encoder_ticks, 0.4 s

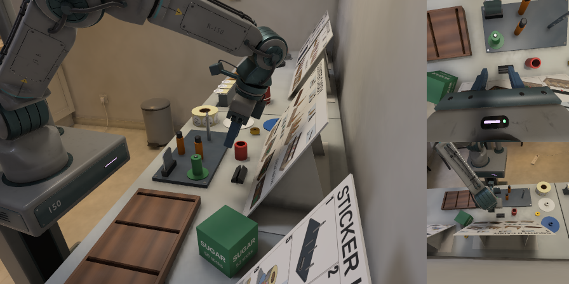R joints 9 47 47 87 -23 78 36, 522 191 898, -34 -2 -94, -9 100 1, 46. Torso joints 450. Camera 745 -404 1235, -37 80 -48, 92 38 -6
2155,2580,2580,3035,1787,2936,2455,46,450

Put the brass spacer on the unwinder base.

2271,2517,2531,3116,1902,2808,2676,46,451
